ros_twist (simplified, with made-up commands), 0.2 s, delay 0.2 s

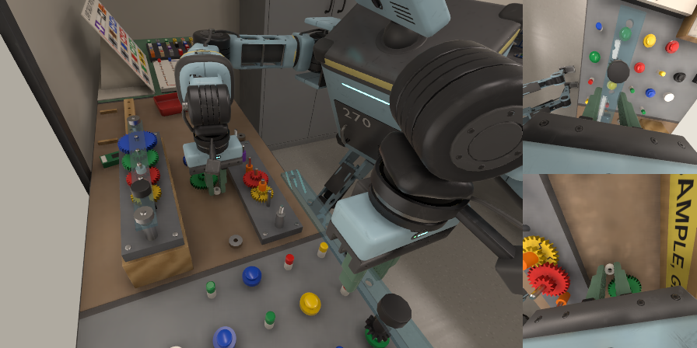R 556 -101 21, 0 0 -100, 96 -29 0, 16. L 570 254 173, 0 0 -100, 96 -30 0, 29. Base. Camera 771 291 458, -50 -56 -66, -77 63 5

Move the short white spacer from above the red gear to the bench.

right_twist: {linear: {x: 0.000, y: 0.000, z: 0.000}, angular: {x: 0.00, y: 0.00, z: 0.00}}
right_gripper: {position: 0.007}
left_twist: {linear: {x: 0.000, y: 0.000, z: 0.000}, angular: {x: 0.00, y: 0.00, z: 0.00}}
left_gripper: {position: 0.018}
cmd_vel: {linear: {x: 0.000, y: 0.000}, angular: {z: 0.00}}
